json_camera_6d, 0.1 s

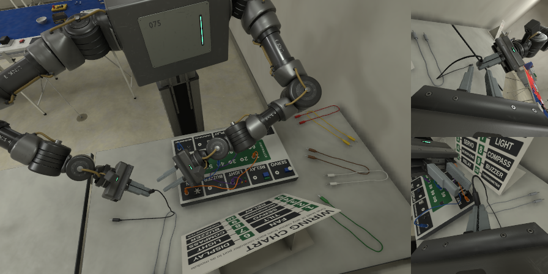R -194 181 699, 79 45 41, -18 82 -55, 2. L -134 150 688, -84 54 7, -55 -84 -2, 27. Base. Camera 831, -6 -57 -82
{"right": {"position": [-0.194, 0.181, 0.699], "rotation": [0.582, -0.360, -0.729, -0.182, 0.816, -0.549], "gripper": 0.002}, "left": {"position": [-0.134, 0.150, 0.688], "rotation": [-0.048, 0.049, -0.998, -0.546, -0.838, -0.015], "gripper": 0.027}, "base": [0.000, 0.000, 0.000]}

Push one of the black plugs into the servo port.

{"right": {"position": [-0.194, 0.181, 0.699], "rotation": [0.582, -0.360, -0.729, -0.182, 0.816, -0.549], "gripper": 0.000}, "left": {"position": [-0.145, 0.157, 0.685], "rotation": [-0.047, 0.050, -0.998, -0.546, -0.838, -0.016], "gripper": 0.027}, "base": [0.000, 0.000, 0.000]}
